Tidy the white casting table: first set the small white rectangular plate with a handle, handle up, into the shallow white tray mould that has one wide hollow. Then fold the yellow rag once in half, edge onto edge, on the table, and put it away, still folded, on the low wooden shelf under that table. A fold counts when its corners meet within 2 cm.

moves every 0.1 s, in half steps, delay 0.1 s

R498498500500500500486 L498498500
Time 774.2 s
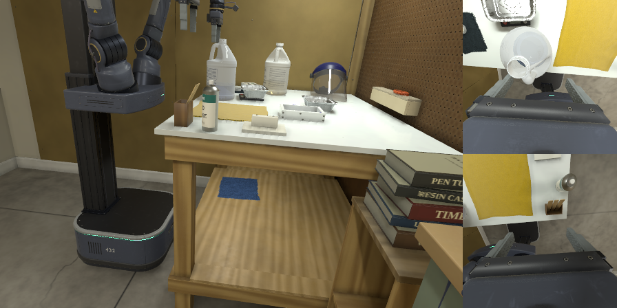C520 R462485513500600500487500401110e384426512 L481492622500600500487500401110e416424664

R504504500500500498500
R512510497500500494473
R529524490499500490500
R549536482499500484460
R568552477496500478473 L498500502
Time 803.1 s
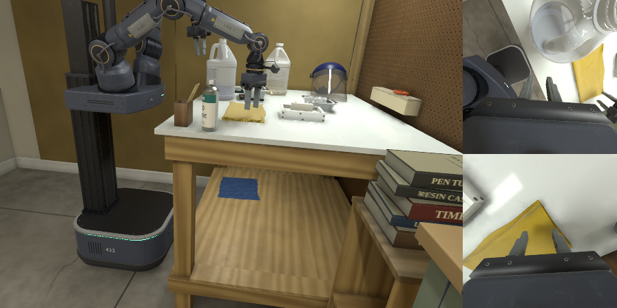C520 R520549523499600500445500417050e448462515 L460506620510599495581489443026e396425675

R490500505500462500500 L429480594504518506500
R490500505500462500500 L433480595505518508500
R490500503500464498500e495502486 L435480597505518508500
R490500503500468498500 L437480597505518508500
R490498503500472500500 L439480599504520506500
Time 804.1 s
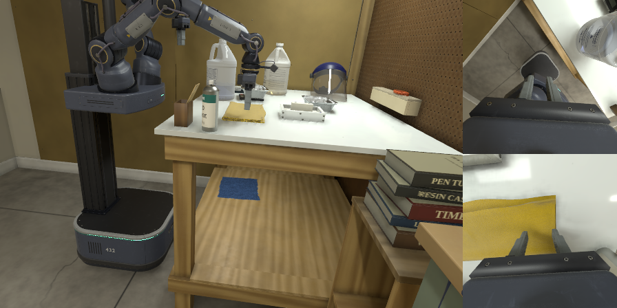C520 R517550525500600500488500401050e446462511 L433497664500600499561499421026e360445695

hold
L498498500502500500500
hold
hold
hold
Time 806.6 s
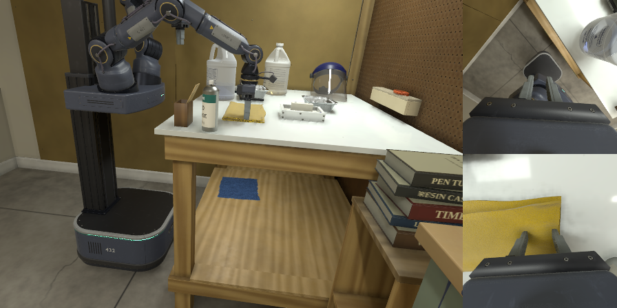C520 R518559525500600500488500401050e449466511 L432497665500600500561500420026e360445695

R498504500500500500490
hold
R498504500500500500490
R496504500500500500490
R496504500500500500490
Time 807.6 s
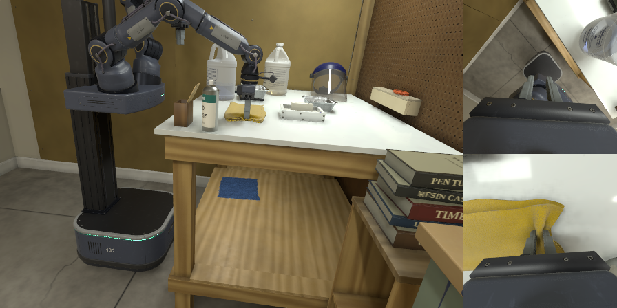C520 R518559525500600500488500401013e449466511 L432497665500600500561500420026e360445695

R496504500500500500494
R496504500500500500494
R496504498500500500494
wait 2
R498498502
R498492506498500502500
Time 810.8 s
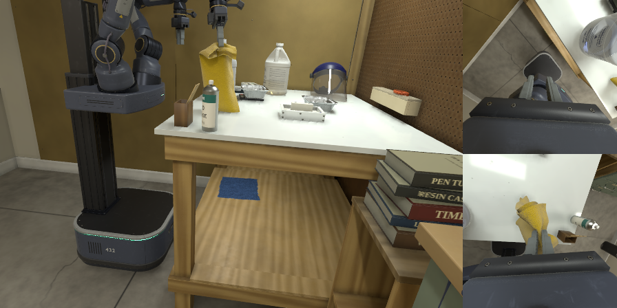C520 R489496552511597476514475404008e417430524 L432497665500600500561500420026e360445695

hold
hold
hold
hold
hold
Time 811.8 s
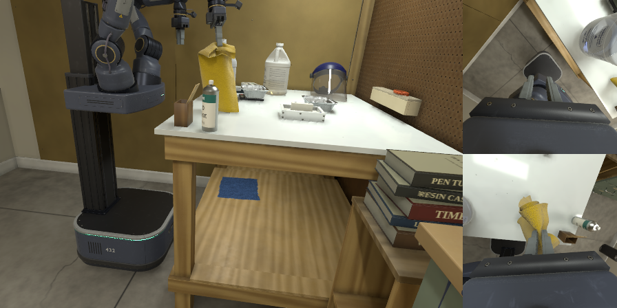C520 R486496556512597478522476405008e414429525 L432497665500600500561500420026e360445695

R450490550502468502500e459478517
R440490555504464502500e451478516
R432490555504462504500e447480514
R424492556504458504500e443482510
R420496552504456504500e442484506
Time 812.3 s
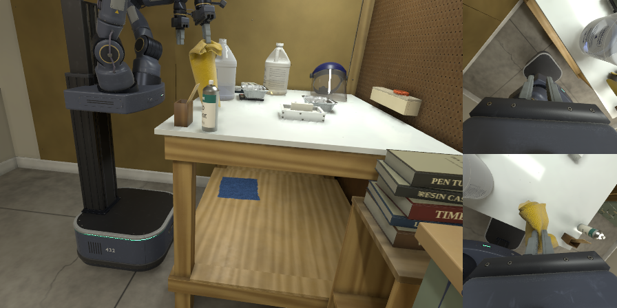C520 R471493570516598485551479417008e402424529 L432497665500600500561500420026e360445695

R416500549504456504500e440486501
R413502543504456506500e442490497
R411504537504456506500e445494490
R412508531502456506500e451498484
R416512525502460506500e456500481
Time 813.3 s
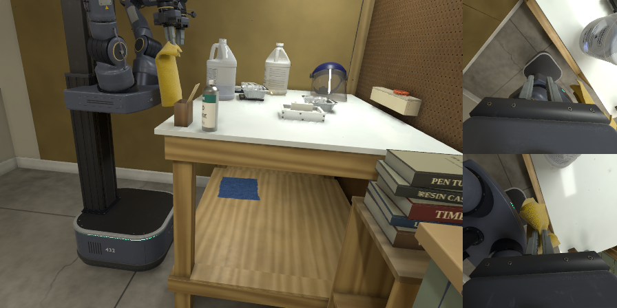C520 R432498586514599501594487468008e380422523 L432497665500600500561500420026e360445695

R460512503500480504500e491504487
R470508500500486502500e493502490
R482504499500490502500
hold
R498502500
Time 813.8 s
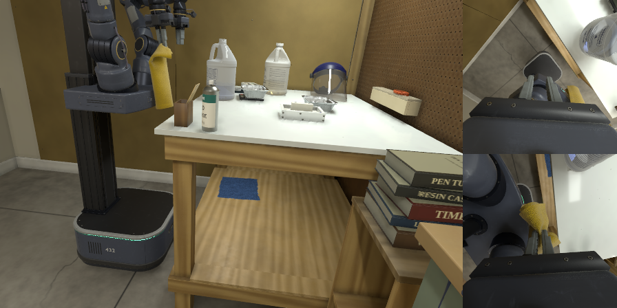C520 R425500586512599502597489479008e378423520 L432496665500600500561500420026e360445695

R498500500
hold
hold
L500500498
R500502498 L500504498
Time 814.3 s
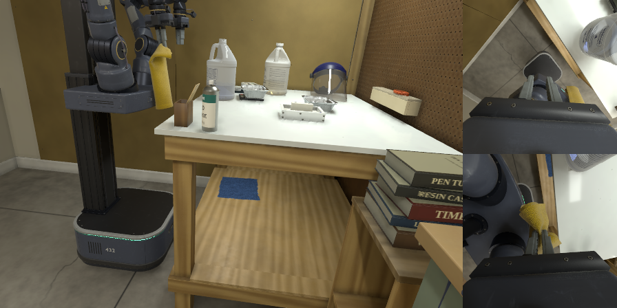C520 R425501586512599502597489479008e378423521 L432497665500600500561500420026e360445695

R500510498e500512498 L500510498e502512502
R500518498e500520498 L500516500e502522502
R500524498e500528498 L500522500e502528502
R500528500e500532498 L500528500e500532500
R500536500e500538500 L500536498e500538500
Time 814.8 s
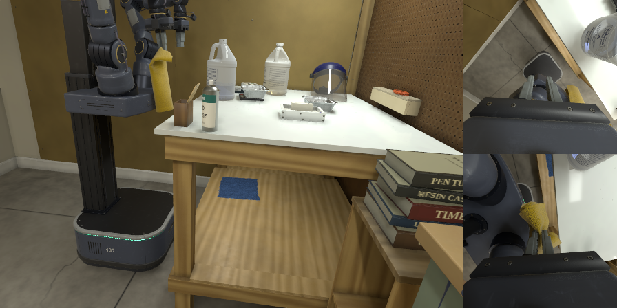C520 R425505586512599502597489479008e379428520 L432501665500600500561500420026e360450695

R500542500e498544500 L500544498e500544500
R498546498e498544500 L500546498e500544500
R498554498e500544502 L498554500e498546500
R500552498e502542500 L498550500e498544500
R500546500e500542500 L500546498e500542500
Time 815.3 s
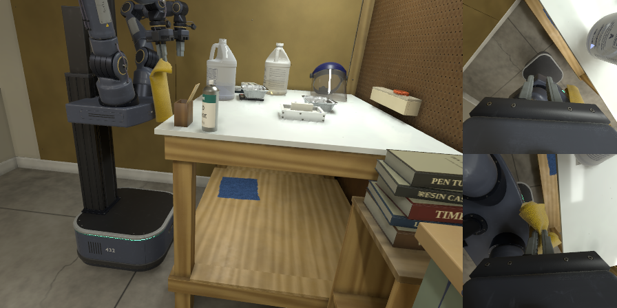C520 R425518586512599502597489479008e379439521 L432514665500600500561500420026e360461695

R500544498e500544500 L500544498e500544500
R498542500e498544498 L500542498e500544500
R500542498e500546498 L500542500e500544500
R500542498e500546498 L500544498e500544500
R500544498e500544500 L498546498e500544500
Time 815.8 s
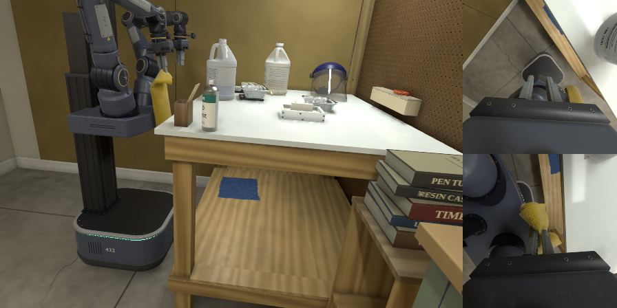C520 R425530586512599502597489479008e379450521 L432526665500600500561500420026e360472695

R498542500e500544500 L498542498e500544500
R498544500e500544500 L500542500e500544500
R500542498e500544498 L500542500e500544500
R500542498e498544498 L500542500e500544500
R500544498e498544500 L500544498e500546500
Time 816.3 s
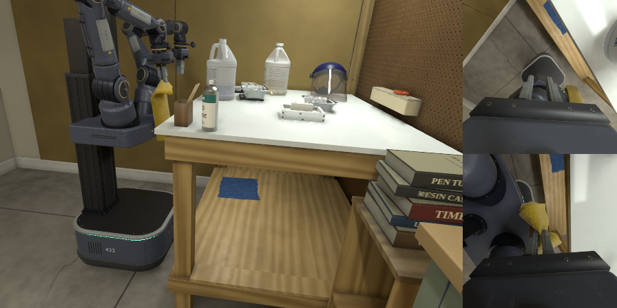C520 R425541586512599502597489479008e379461521 L432537665500600500561500420026e360483695

R498544500e500546500 L500544498e500546500
R500546500e500544500 L500544498e500544500
R500544500e500544500 L498544500e500544500
R500544498e500544498 L498544500e500544500
R498540498e500544498 L500542500e500544500
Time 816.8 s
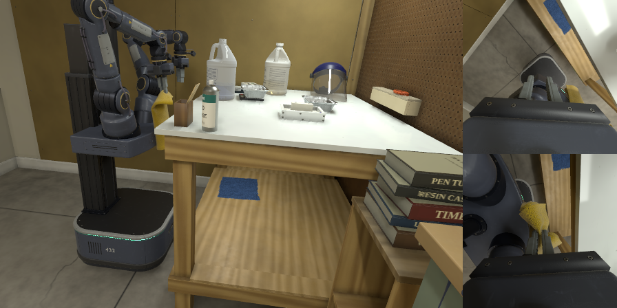C520 R425552586512599502597489479008e379473521 L432549665500600500561500420026e360495695

R500544498e500544500 L500544498e500544500
R500544500e500546500 L500544498e500544500
R500542500e500544500 L500542498e500544500
R498544500e500544500 L500542500e500544500
R498544498e500544498 L500542500e500544500
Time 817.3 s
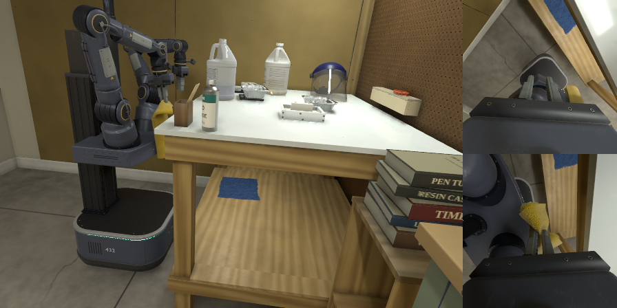C520 R425564586512599502597489479008e379484521 L432560665500600500561500420026e360506695

R500544498e500544498 L500544500e500544500
R500542498e498546498 L500542498e500544500
R500542500e498546500 L498542498e500546500
R500546500e500546500 L498546498e500546500
R500546500e500544500 L500546500e500546500
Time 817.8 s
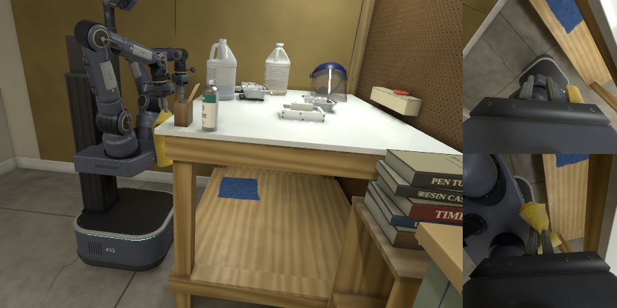C520 R425575586512599502597489479008e379496521 L432571665500600500561500420026e360518695

R500546498e500544500 L500546500e500544500
R498542500e500546498 L500542500e500546500
R500544500e500546498 L500544498e500546500
R500546500e500546500 L500546498e500546500
R500546498e498546500 L500546498e500546500
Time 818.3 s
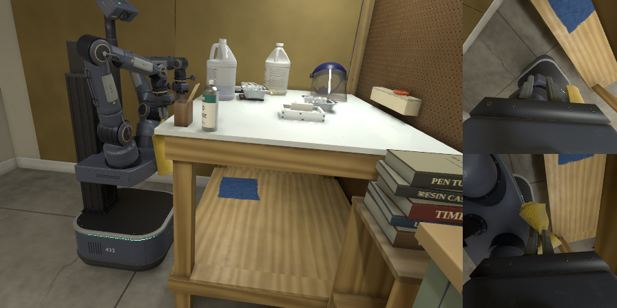C520 R425586586512599502597489479008e379505521 L432582665500600500561500420026e360527695

R498542498e498546498 L500542500e500546500
R498542498e500546498 L500542500e500546500
R500540500e500546498 L498540500e500546502
R500534500e500544496 L498534498e500544502
R500528500e500538496 L500528498e502538500
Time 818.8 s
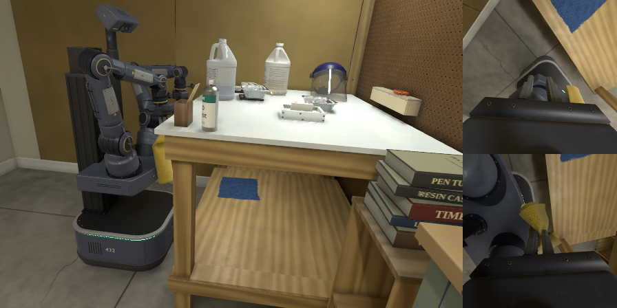C520 R425597586512599502597489479008e379519521 L432593665500600500561500420026e360541695

R500520498e500528498 L500520498e502526500
R500514500e498516500 L500514500e500514500
hold
hold
R500502498
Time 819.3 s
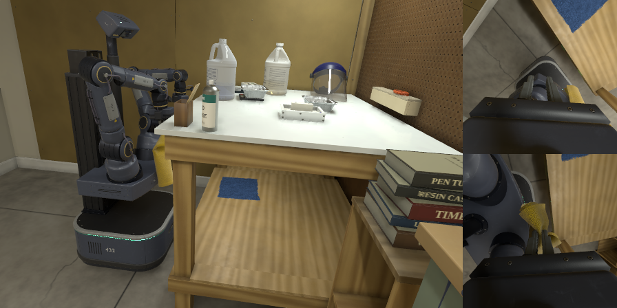C520 R425600586512599502597489479008e378523520 L432596665500600500561500420026e360545695

hold
hold
hold
L500502500
R500510500e500512498 L500510500e500510500
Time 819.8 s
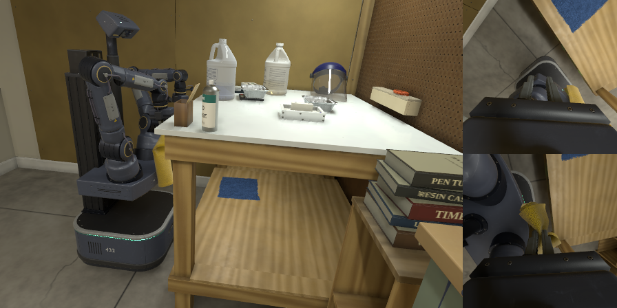C520 R425600586512599502597489479008e378523520 L432596665500600500561500420026e360545695

R500526500e500526498 L500526498e500526500
R500542498e500540500 L500542498e500540500
R498552500e500544502 L500552498e500544500
R498554500e500544502 L500554500e498546500
R500548500e500544500 L500548500e498544500
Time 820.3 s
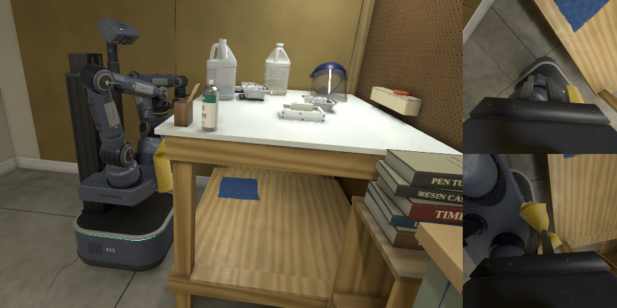C520 R425611586512599502597489479008e379532521 L432607665500600500561500420026e360554695

R500544498e500544498 L498544500e500544500
R500544498e500544498 L498544500e500544500
R500542500e500544498 L500542498e500544500
R500542500e498546500 L500542498e500546500
R500540500e498546498 L500538500e502546500
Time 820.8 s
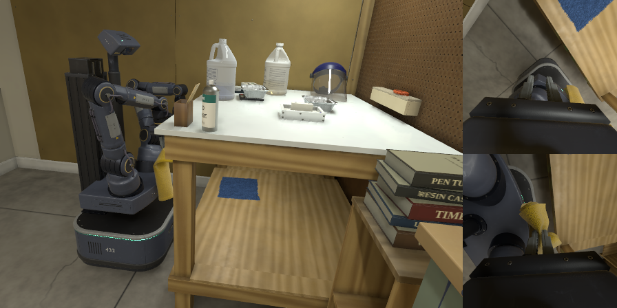C520 R425623586512599502597489479008e379543521 L432619665500600500561500420026e360565695

R498528500e498544494 L500528500e502542502
R500516498 L500516500
hold
hold
hold
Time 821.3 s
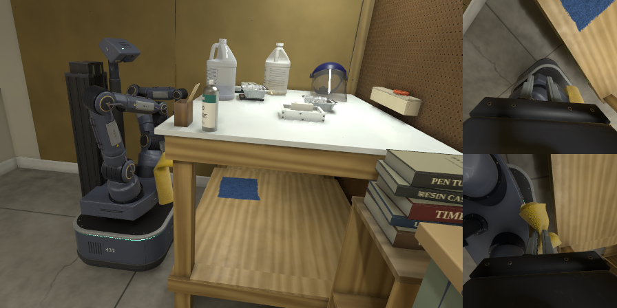C520 R425626586512599502597489479008e378549520 L432622665500600500561500420026e360571695

hold
hold
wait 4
R502508504504498502500
R509522507510496501500
R517544513516492503500
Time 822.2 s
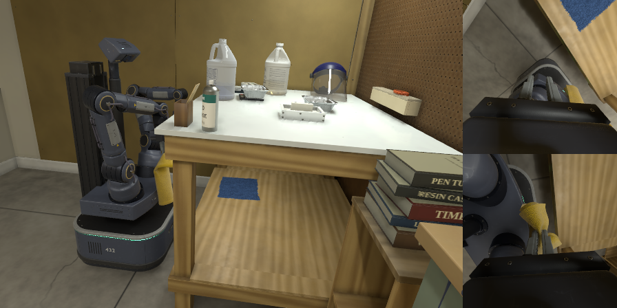C520 R426629587511599505597490479008e379549521 L432622665500600500561500420026e360571695

R524564520520490502500
R532584530524488504500
R539596535526488504500
R543598539524490500500
R543596543518492499500
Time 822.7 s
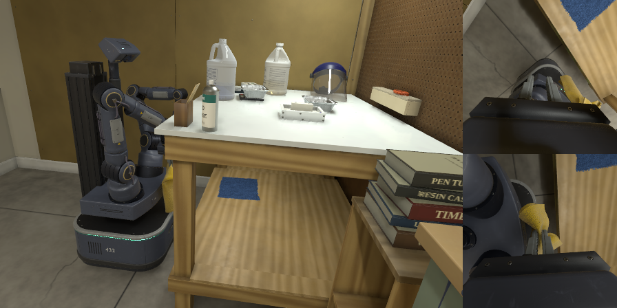C520 R435650594507596525599496487008e387546534 L432622665500600500561500420026e360571695

R542594549512496497500
R542592553506500496500
R541592557501502492500
R541588559497504488500
R543586561495506484500
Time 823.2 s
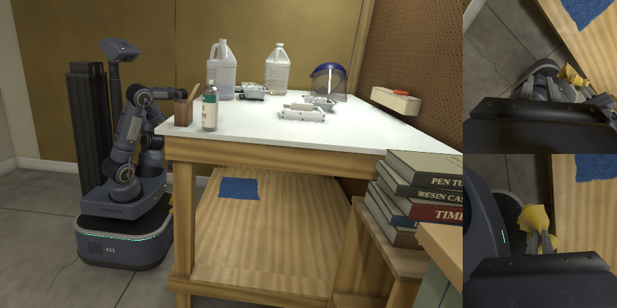C520 R446674608512595528599491486008e410552560 L432622665500600500561500420026e360571695

R549578558492508481500
R562566547488508477500
R573552534486508475500
R586530517484508477500
R592516503482506477500
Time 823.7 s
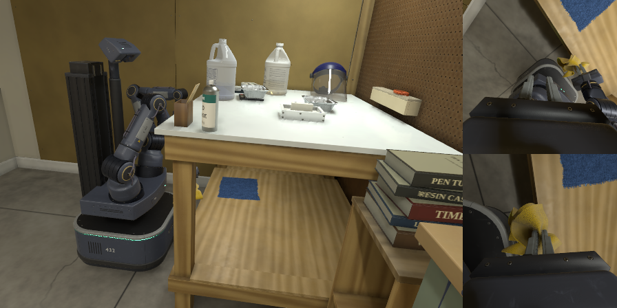C520 R462689617530594516594473482008e412565589 L432623665500600500561500420026e360571695

R596506495482504479500
R594502491483502481500e491550561
R593500489483502483500e496552554
R595502489481502483500e502558554
R595506487481502483500e514562545
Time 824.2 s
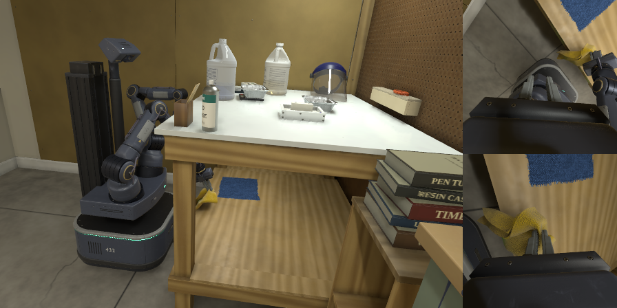C520 R487691615544590500589456485008e412578604 L432623665500600500561500420026e360571695

R595508489481500483500
R593512487481500485500
R591512489481500487500
R591516489485500489500
R591518489487498493500
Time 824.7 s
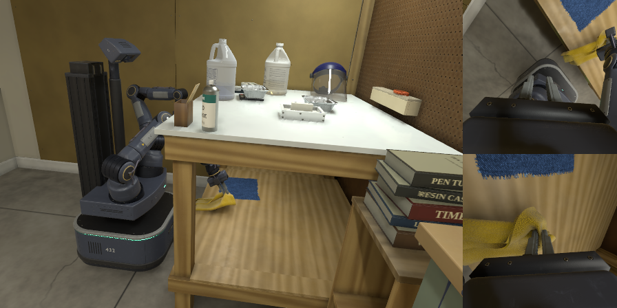C520 R511694612553584486584446493008e420595611 L432623665500600500561500420026e360571695

R587522489492498499500
R587524489494500502500
R583528490498500506500
R579530490499500510500
R563532491501500510500
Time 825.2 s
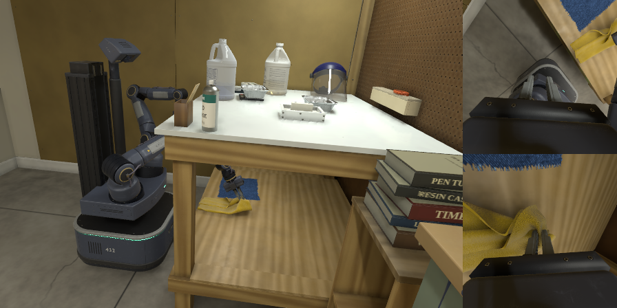C520 R532701609549585482586449496008e439610603 L432623665500600500561500420026e360571695

R548536494501502510500
R526536498
R510532499500500504500
R500522500
R496514500
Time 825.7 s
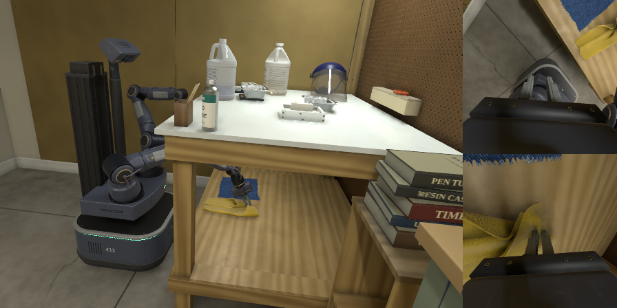C520 R539710608544588482589454494008e447622597 L432623665500600500561500420026e360571695

hold
hold
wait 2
R500498500500500500503
R502498498500500500513
R504498498
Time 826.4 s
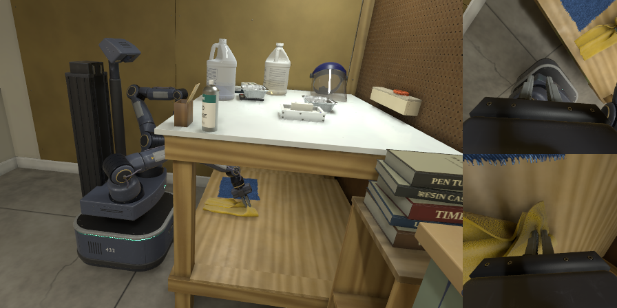C520 R539710608544588482589454494013e447622598 L432623665500600500561500420026e360571695

R506496498500500500518
R506496498
R508498495
R512498495
R518496497500500496500
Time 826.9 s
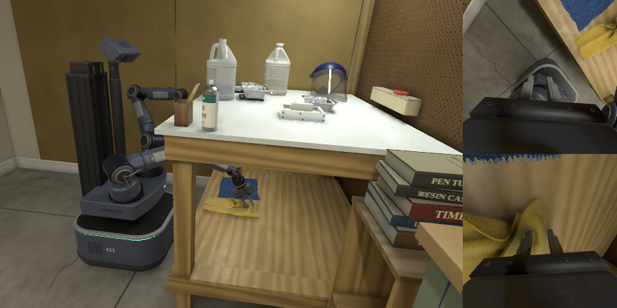C520 R541709608544588482589454494031e448623596 L432623665500600500561500420026e360571695

R526494496499498492500
R532490496499498490500
R530480496499498490500
R522470496499500490500
R512460497
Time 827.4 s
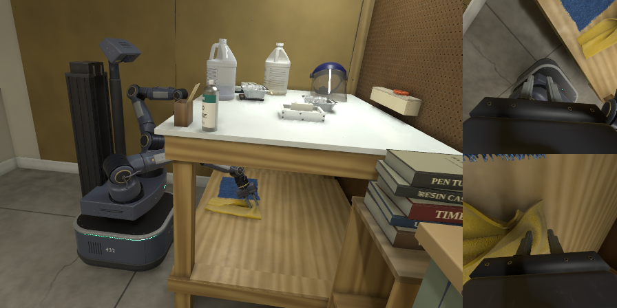C520 R547706606551584482585448496031e450625594 L432623665500600500561500420026e360571695

R502458500e489474509
R496464502
R494474500
R496486498
R498494500
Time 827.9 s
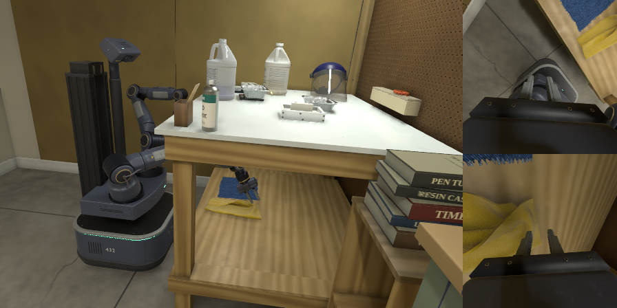C520 R547699606551584481585447496031e448620596 L432623665500600500561500420026e360571695

hold
hold
R494498498502502500500
R488496499504508500497
R478492502506516502500
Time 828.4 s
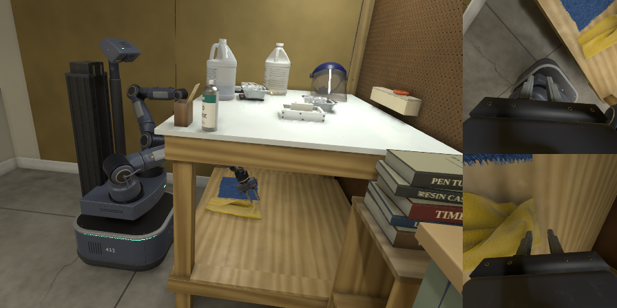C520 R546699607551584482585447493031e447619596 L432623665500600500561500420026e360571695

R470490500508522503500
R460486501510528505497
R454486502512534505500
R452486502512536505500
R450490502513536507500
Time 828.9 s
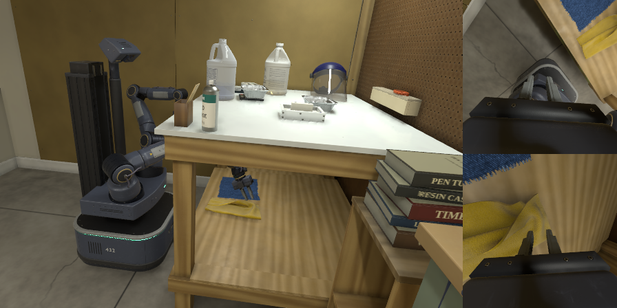C520 R536696607543588478581452467026e443613600 L432623665500600500561500420026e360571695

R452492502513536507500
R452494502513536507500
R452498502512534505500
R450500504514534505500
R452500504514534505500
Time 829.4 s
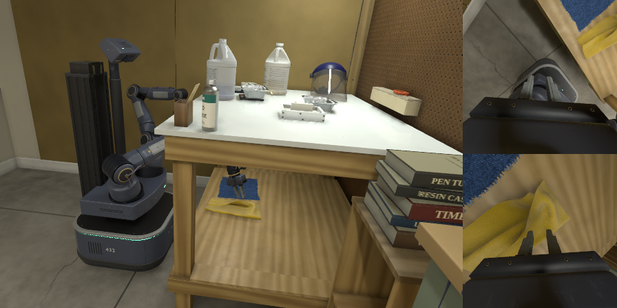C520 R524695608531592477569461439026e438607603 L432623665500600500561500420026e360571695

R452500504513536507500
R452500504513534507500
R452500506513534507500e481486510
R452502504513536507500
R452504504512536505500
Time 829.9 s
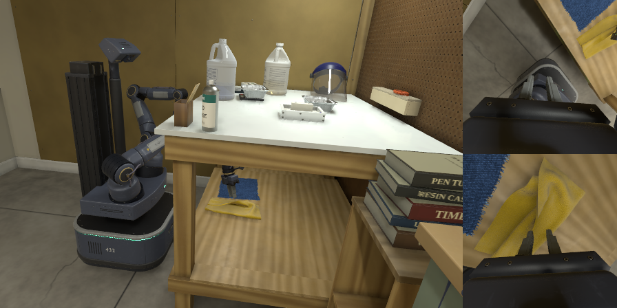C520 R512696610519596479548472417026e434603606 L432623665500600500561500420026e360571695

R452506504514536505500
R452508506514534505500
R452510506513534507500
R452510506513536507500
R454508506512534505500
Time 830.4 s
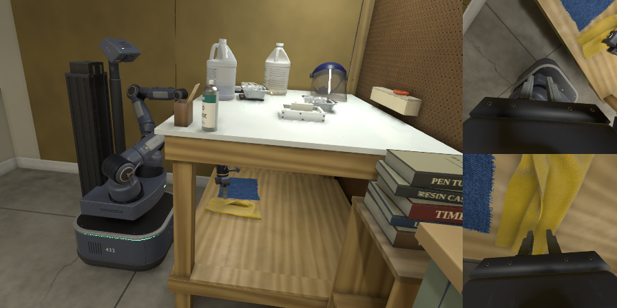C520 R500698611509599487520485403026e430598606 L432623665500600500561500420026e360571695

R454508506512534505500
R452510506514534505500
R454510506514534505500e486486503
R458508505512532505500
R464506505510526505500
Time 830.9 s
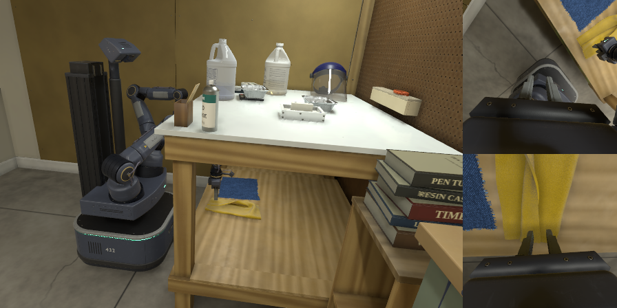C520 R489701613503600496491496400026e426594607 L432623665500600500561500420026e360571695

R474504502508520503500
R482502501504512504500
R492502501502506502500
R496500500
hold
